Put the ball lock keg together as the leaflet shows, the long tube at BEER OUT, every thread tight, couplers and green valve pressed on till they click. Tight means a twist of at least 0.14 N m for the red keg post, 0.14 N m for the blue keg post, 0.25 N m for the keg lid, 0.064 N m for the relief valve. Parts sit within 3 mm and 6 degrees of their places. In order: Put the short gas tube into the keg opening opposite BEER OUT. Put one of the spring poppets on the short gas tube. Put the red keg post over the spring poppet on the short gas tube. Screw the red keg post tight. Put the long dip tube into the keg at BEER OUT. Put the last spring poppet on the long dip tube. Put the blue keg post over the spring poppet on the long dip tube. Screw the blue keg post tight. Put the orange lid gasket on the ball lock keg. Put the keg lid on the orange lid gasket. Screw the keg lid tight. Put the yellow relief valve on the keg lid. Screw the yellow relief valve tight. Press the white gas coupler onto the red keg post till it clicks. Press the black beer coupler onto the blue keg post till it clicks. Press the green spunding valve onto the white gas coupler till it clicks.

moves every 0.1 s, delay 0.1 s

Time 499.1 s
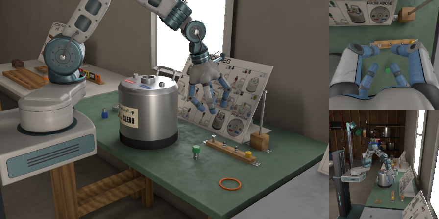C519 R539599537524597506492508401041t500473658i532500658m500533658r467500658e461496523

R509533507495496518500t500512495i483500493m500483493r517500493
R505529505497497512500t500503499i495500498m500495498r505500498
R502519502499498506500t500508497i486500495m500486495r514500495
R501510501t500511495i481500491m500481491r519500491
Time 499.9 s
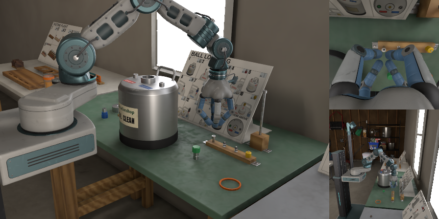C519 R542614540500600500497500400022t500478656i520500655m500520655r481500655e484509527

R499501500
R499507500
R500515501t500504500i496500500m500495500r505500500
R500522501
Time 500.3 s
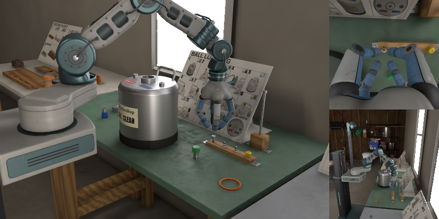C519 R542616540500600501497501400030t500475657i525500657m500524658r476500658e484510527

R499524501t500504500i495500500m500494500r505500500
R499520501t500504500i496500500m500494500r505500500
R500514501t500504500i496500500m500495500r505500500
R500507500t500504500i495500500m500494500r505500500
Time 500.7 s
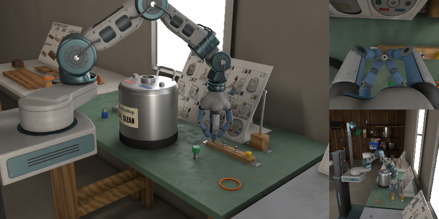C519 R542625541500600500497500400018t500481657i519500657m500518658r482500658e487514528

Rt500504500m500494500r505500500
R500500500t500504500i495500500m500494500r505500500
Rt500502499i497500498m500496498r504500498
Rt500506496i489500494m500488493r511500493
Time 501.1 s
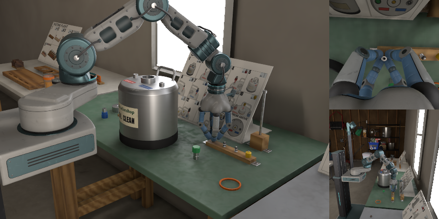C519 R542626541500600501497501400011t500484658i516500658m500514659r486500658e488515528

Rt500511493i481500489m500481487r518500488
Rt500513493i479500488m500479487r520500488
Rm500481488r518500489
R500498500m500482489r517500490
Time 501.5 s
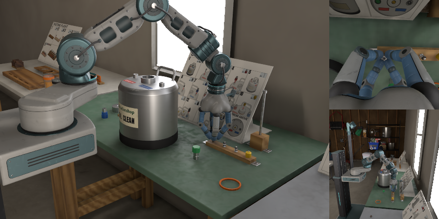C519 R542627541500600500497500400008t500485657i515500657m500511657r489500656e488515528

R500490500
R499480500500499499500
R496467499501496494500
R492457499502493487500
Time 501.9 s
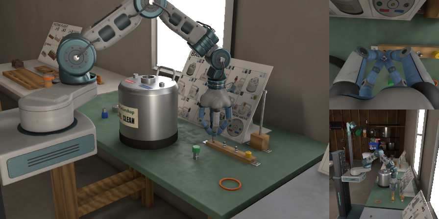C519 R542621541502600501498501400008t500485657i515500657m500511657r489500656e486513528

R486450499502489479500
R481449499502486475500
R478450501500483481500
R475451503497482489500i479499487m501482489
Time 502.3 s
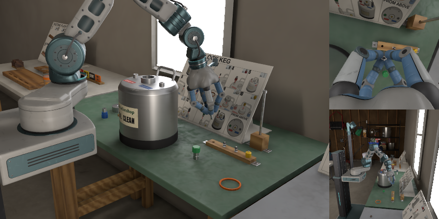C519 R536600540531595507517502401008t500485657i515500657m500511657r489500656e463497525

R473454506494481495500t500513493i479499487m501482489r516499491
R469457509493480499500i479499487m501482489r516499491
R466460511493479501500i479499488m501482489r516499491
R463464514493478501500i480499488m501482489r516499491
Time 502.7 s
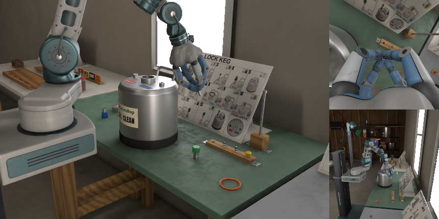C519 R524580543536593510544493410008t500485656i515500657m500511657r489500656e440487523

R459468517494478500500i480499488m501482489r516499491
R456473520495478500500i479499488m502482490r516499491
R456478522495479501500i479499488m502482490r516498491
R455483524495479502500i479498488m502482490r516498491
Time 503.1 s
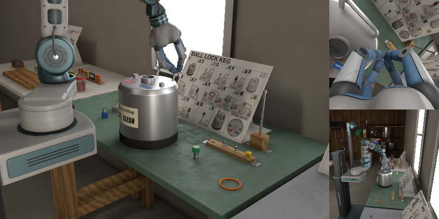C519 R506567550534593514570485430008t500485656i515500657m500511657r489500656e421484520

R454488527495480505500i479498488m502482489r516498491
R454493528493481509500i479498488m502482489r516498491
R457498529489484515500i479498488m502482489r516498491
R461501529487486520500i479498487m502482489r516498491e522502520
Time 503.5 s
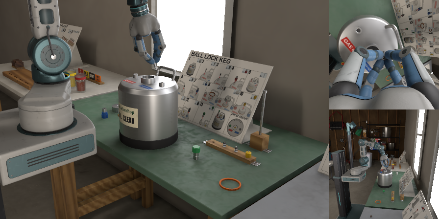C519 R486563561522597513588486454008t500485656i515500657m500511657r489500656e411484517

R468504525489489517500i479498487m502482489r516498491
R476505519492493511500i479498487m502482489r516498491
R485504511496496506500i479498488m502482489r516498491
R492502506i479498488m502482489r516498491
